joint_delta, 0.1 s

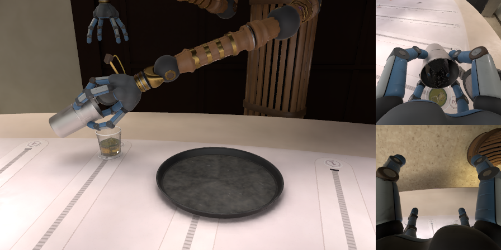R joints -13 100 85 89 80 95 13, 660 -574 1321, 0 0 -100, 0 100 0, 195, tips 0 -110 179, 109 0 179, 0 109 179, -109 0 179. L joints 25 83 -108 54 118 -8 116, 1081 89 1163, 75 -49 -44, -7 -72 69, 76, tips 0 48 178, 49 0 178, 0 -47 178, -47 0 178. Torso joints 504. Camera 1405 945 1442, -61 -71 -36, -76 66 -1

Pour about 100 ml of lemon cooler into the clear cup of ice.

Ri500500500m500500500 L480526485474508438532485t500471487i457499479m506539481r538507482
